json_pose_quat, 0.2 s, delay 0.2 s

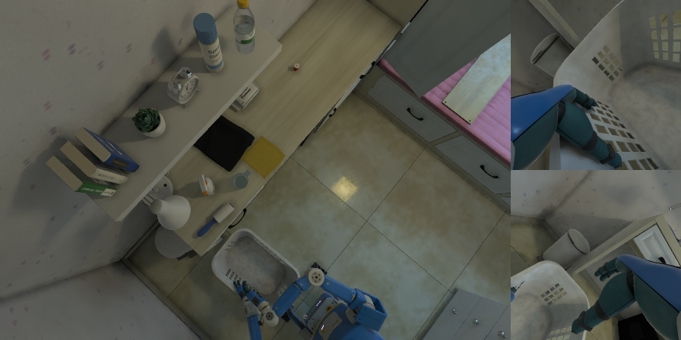R 617 147 526, 28 -16 -95, 96 6 27, 90, tips 15 -6 125, 21 99 126, 4 99 125. L 619 244 202, 0 0 -100, -100 6 0, 96, tips 15 11 123, 21 -100 126, 4 -105 125. Base. Camera 886 -193 2279, 10 -12 -99, -75 -66 0
{"right": {"position": [0.617, 0.147, 0.526], "rotation": [0.159, 0.683, 0.712, 0.039], "gripper": 0.090, "thumb": [0.015, -0.006, 0.125], "index": [0.021, 0.099, 0.126], "middle": [0.004, 0.099, 0.125]}, "left": {"position": [0.619, 0.244, 0.202], "rotation": [0.000, 0.686, -0.727, 0.002], "gripper": 0.096, "thumb": [0.015, 0.011, 0.123], "index": [0.021, -0.100, 0.126], "middle": [0.004, -0.105, 0.125]}, "base": [0.000, 0.000, 0.000]}

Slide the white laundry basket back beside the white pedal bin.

{"right": {"position": [0.618, 0.146, 0.526], "rotation": [0.158, 0.684, 0.711, 0.040], "gripper": 0.091, "thumb": [0.015, -0.007, 0.124], "index": [0.021, 0.100, 0.126], "middle": [0.004, 0.100, 0.125]}, "left": {"position": [0.618, 0.337, 0.202], "rotation": [0.000, 0.687, -0.727, 0.001], "index": [0.021, -0.104, 0.124], "middle": [0.005, -0.105, 0.125]}}
